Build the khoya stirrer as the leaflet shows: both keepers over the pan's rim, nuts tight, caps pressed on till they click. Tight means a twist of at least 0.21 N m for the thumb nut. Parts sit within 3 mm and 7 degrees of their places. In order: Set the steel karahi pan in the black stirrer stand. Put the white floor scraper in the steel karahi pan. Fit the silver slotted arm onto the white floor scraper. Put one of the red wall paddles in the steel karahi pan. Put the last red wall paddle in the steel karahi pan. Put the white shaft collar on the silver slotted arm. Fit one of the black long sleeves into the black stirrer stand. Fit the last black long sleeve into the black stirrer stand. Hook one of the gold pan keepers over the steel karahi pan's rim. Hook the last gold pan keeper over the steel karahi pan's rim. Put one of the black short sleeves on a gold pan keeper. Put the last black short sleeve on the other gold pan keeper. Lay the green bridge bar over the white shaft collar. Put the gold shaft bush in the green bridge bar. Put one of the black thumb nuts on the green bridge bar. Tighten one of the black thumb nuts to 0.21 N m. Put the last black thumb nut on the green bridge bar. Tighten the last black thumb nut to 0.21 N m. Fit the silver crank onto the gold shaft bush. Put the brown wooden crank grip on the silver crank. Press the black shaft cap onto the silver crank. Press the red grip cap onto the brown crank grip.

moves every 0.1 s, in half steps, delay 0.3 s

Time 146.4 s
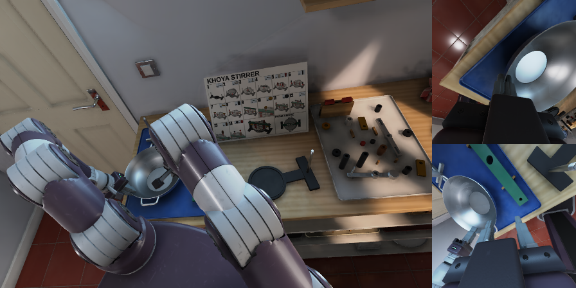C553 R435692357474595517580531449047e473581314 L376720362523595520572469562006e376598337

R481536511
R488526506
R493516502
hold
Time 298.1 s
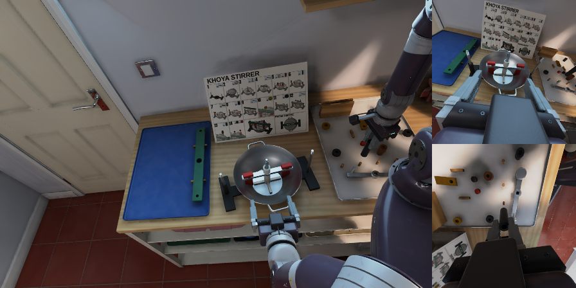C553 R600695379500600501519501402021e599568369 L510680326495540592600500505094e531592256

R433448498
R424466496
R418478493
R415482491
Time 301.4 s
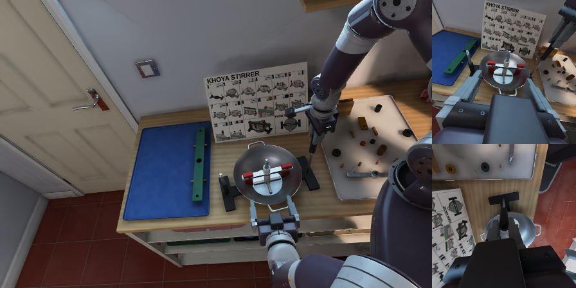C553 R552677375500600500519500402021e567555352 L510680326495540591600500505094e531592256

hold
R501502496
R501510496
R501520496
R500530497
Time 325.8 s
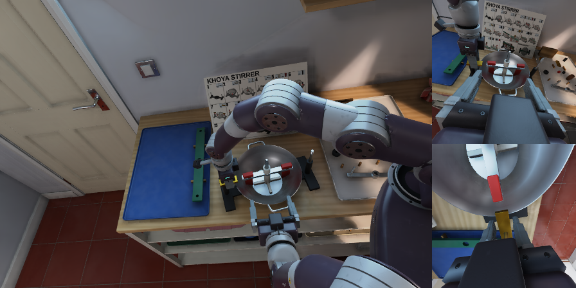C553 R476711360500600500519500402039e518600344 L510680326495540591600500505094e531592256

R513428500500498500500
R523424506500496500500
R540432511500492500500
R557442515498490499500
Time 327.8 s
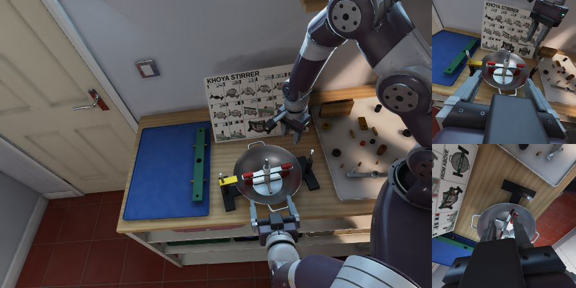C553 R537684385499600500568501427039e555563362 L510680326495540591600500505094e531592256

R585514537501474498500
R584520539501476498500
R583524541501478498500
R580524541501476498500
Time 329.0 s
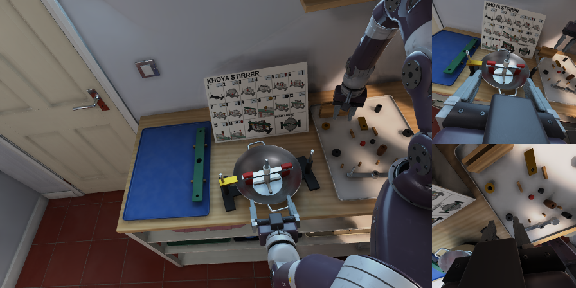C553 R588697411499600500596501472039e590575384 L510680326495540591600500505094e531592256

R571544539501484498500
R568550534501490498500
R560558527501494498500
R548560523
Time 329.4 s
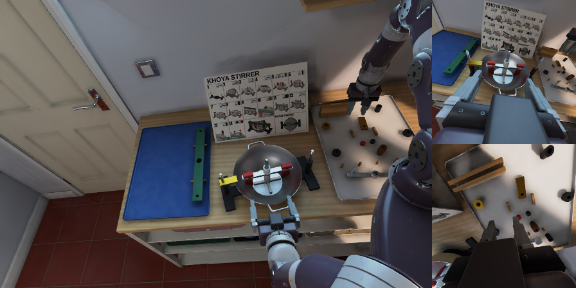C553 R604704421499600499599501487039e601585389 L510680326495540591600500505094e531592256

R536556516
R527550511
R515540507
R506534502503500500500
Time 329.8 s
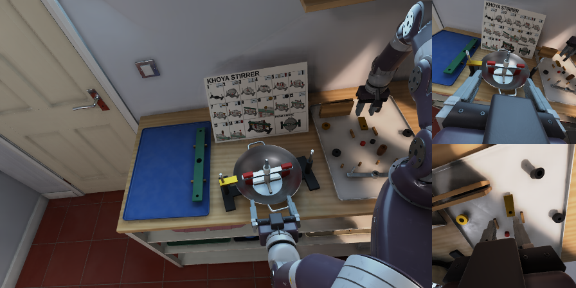C553 R617716428499600499600501492039e609599392 L510680326495540591600500505094e531592256

R503528500
R501522498
R501514498
R500508497
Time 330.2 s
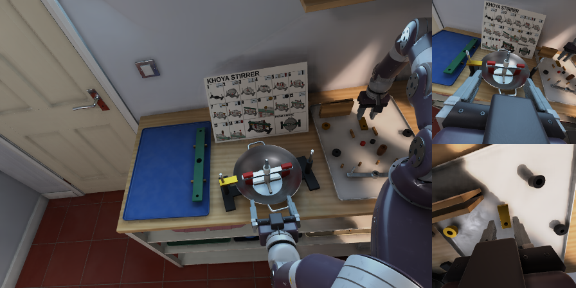C553 R620725430500600500600500492039e611609393 L510680326495540591600500505094e531592256

R500504497
hold
hold
hold
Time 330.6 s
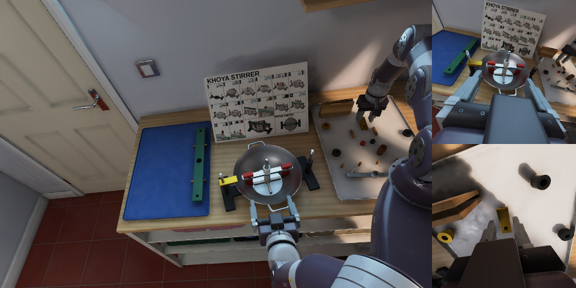C553 R620729430500600500600500492039e611613393 L510680326495540591600500505094e531592256

hold
hold
R498498499
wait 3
R501500496
R504502495
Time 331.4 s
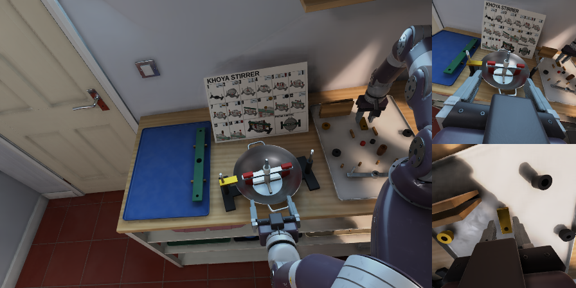C553 R620730430500600500600500492039e611613393 L510680326495540591600500505094e531592256

R504508495
R502512497
R501512498
R500512497
R500510497
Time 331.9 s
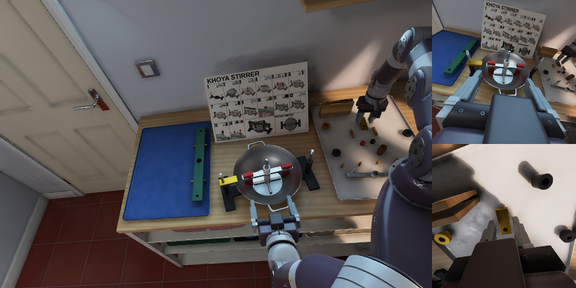C553 R621731429500600500600500492039e612614393 L510680326495540591600500505094e531592256

R500506497
hold
hold
hold
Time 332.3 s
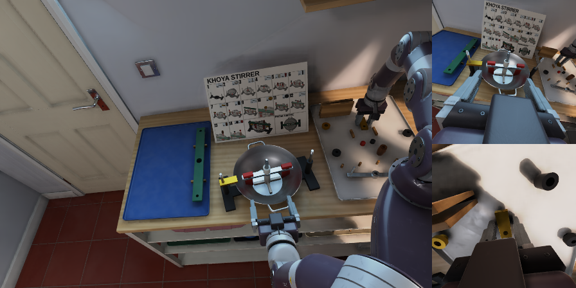C553 R621734429500600500600500492039e612617393 L510680326495540591600500505094e531592256

R501498498500500500462
hold
hold
hold
hold
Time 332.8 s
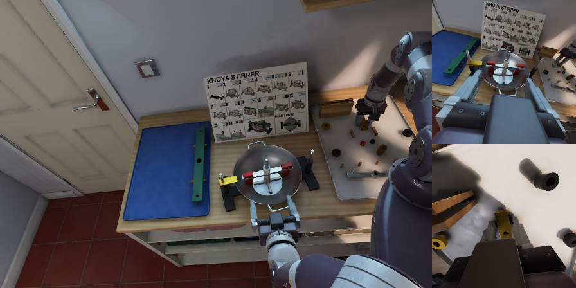C553 R621734429500600500600500492026e612617393 L510680326495540591600500505094e531592256

hold
R500488497
R500474497
R498456499
R495440496500498500500
R492430491500494500500
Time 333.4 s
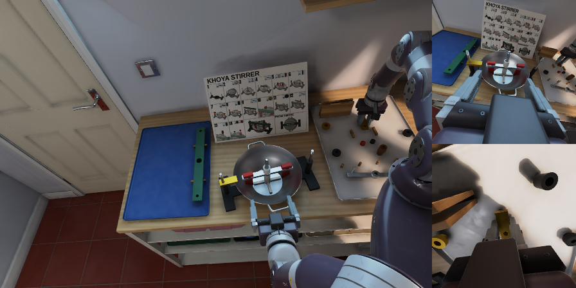C553 R621733429500600500600500492026e612617393 L510680326495540591600500505094e531592256

R488428483500490500500
R479438478500482500500
R469448475497476500500
R464456468497470500500
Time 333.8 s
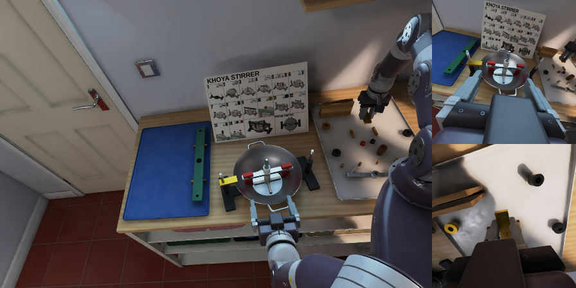C553 R620720428500600501600500495026e611605393 L510680326495540591600500505094e531592256

R462462464500468500500
R460464463500468500500
R460464463499468502500
R460464463499468502500
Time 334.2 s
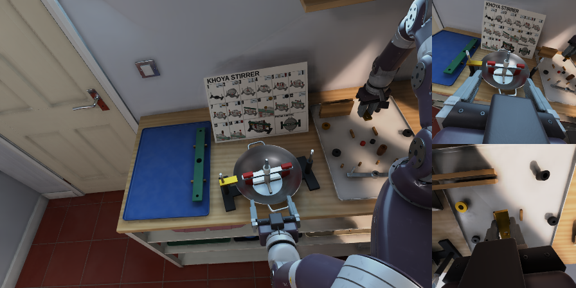C553 R613710423500600501599500514026e607592390 L510680326495540591600500505094e531592256

R462464464500468500500
R460462463498466499500
R460464463497468500500
R461468466499468502500
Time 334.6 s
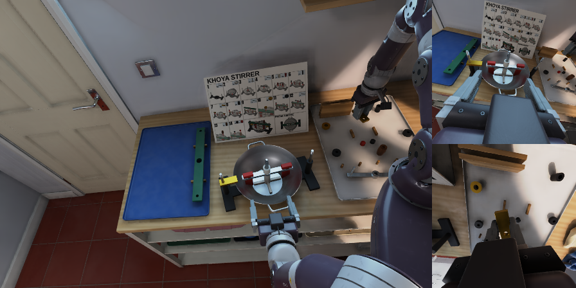C553 R605703415500600501593500537026e602583387 L510680326495540591600500505094e531592256

R461474466500468500500
R462480467500468500500
R461484469499468502500
R461486469499468502500
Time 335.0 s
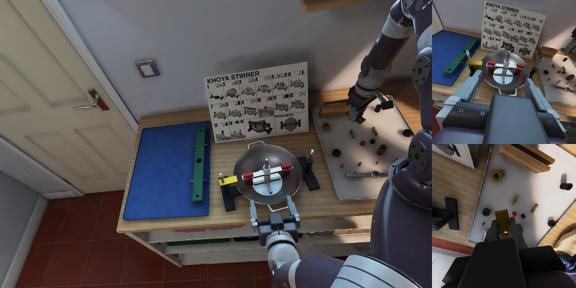C553 R596696408500600501581500558026e596574383 L510680326495540591600500506094e531592256

R461486469500468500500
R461486469500468500500
R462486467500468500500
R462486470500468500500
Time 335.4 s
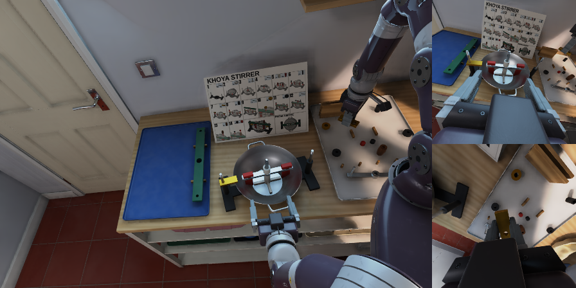C553 R588693402500600500565500576026e589570380 L510680326495540591600500506094e531592256

R461486469499468502500
R459486468499468502500
R461486469500468500500
R462486470500468500500
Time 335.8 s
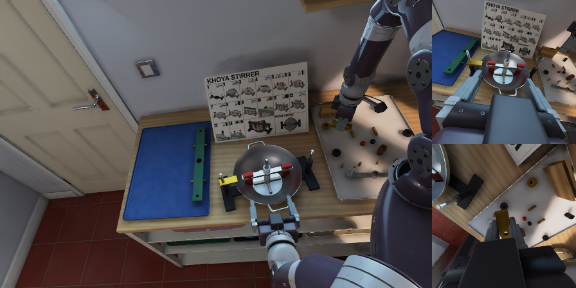C553 R579691395500600501545499589026e583566377 L510680326495540591600500506094e531592256

R464486468499468502500
R464486468499468502500
R461486469500468500500
R461490472500472500500
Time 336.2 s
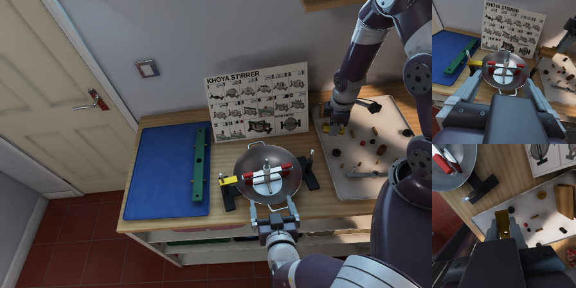C553 R571688389500600500522499598026e576563372 L510680326495540591600500506094e531592256

R463492473500476500500
R463494473499480502500
R461496472499484502500
R463498473500486500500
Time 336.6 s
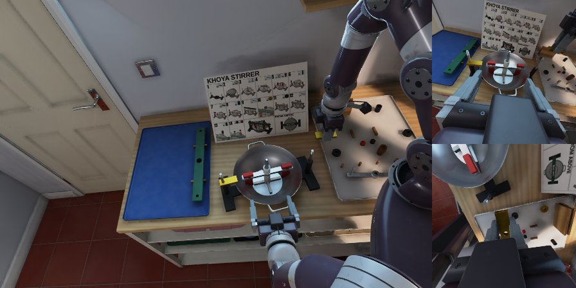C553 R562686383500600500500500600026e570561368 L510680326495540591600500506094e531592256

R464500474500488500500
R466504475500490503500
R469506478500492503500
R478508483500494500500
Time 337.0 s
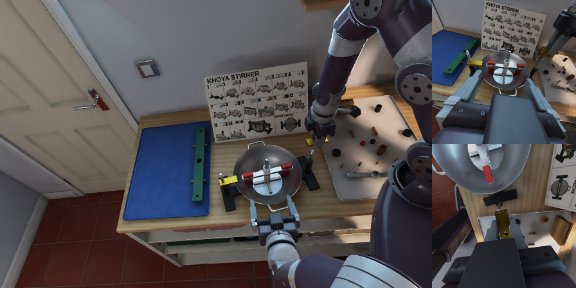C553 R554686378501600500487500599026e563561364 L510680326495540591600500506094e531592256

R484510488500496500500
R491512493
R497514498
R501512498
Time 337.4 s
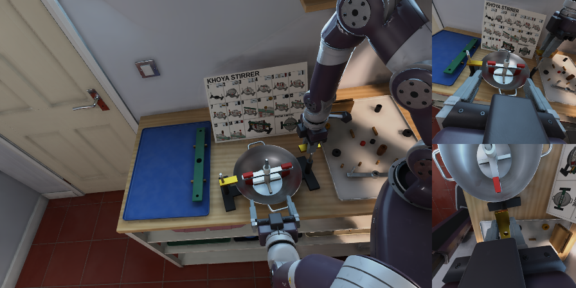C553 R548688374500600500482500598026e557562362 L510680326495540591600500505094e531592256

R504510498
R502506497
R502504497
hold
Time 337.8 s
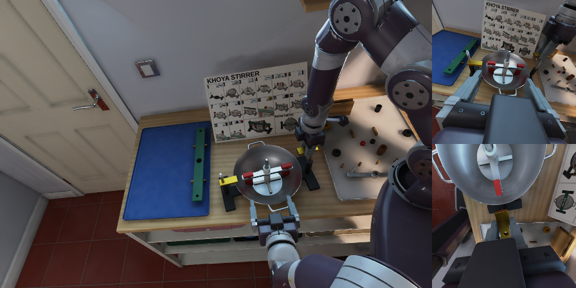C553 R547691374500600500481500598026e555565363 L510680326495540591600500505094e531592256

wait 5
R502498497
hold
hold
hold
hold
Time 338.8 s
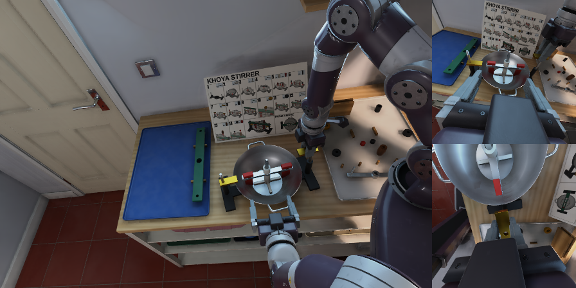C553 R547693374500600500481500598026e555566364 L510680326495540591600500505094e531592256

hold
R501500498
R501504498
R501504498
R500504500
hold
R501500498
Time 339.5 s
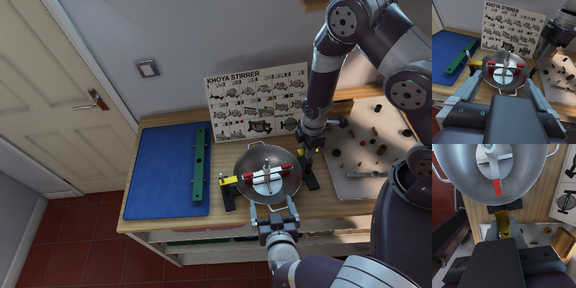C553 R547694374500600500481500598026e554567365 L510680326495540591600500505094e531592256

hold
hold
R500498497500498500500
hold
hold
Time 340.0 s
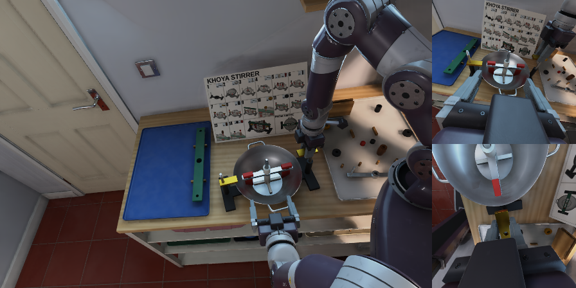C553 R547694374500600500482500598026e554568365 L510680326495540591600500505094e531592256

R502500497
R504504498
R502512497
R502520497
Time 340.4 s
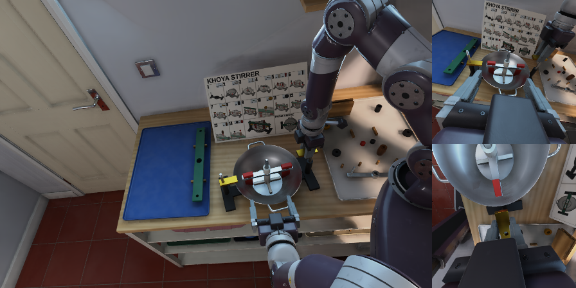C553 R547695374500600500481500598026e554568365 L510680326495540591600500505094e531592256

R501524498
R501524498
R501524496
R501526496
